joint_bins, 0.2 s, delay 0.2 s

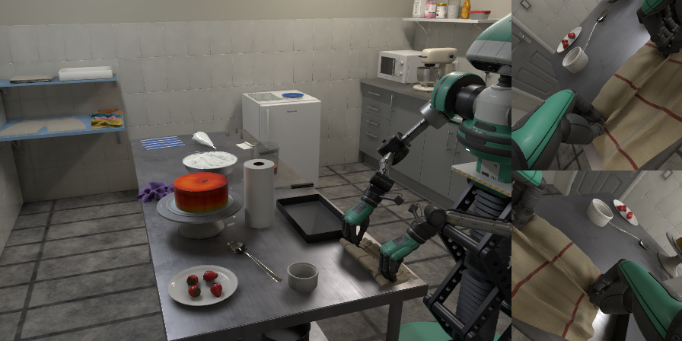R joints 37 26 -60 94 15 -65 49, 498 -38 857, 0 0 -100, 98 18 0, 0, tips 15 44 124, 22 53 126, 2 47 125, -12 47 122, -28 49 109. L joints 15 27 -27 101 19 -63 17, 495 158 857, 0 0 -100, -97 23 0, 0, tips 14 -41 125, 22 -50 126, 2 -49 125, -12 -47 122, -28 -49 110. Torso joints 356. Base. Camera 1200 1125 1594, -28 -90 -34, -95 30 -1

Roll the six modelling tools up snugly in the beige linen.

128 127 128 128 128 125 129 0 128 128 128 128 128 128 128 128 128 128 128 128 128 128 128 128 129 128 128 131 127 126 0 128 128 128 128 128 128 128 128 128 128 128 128 128 128 128 128 128 128 128
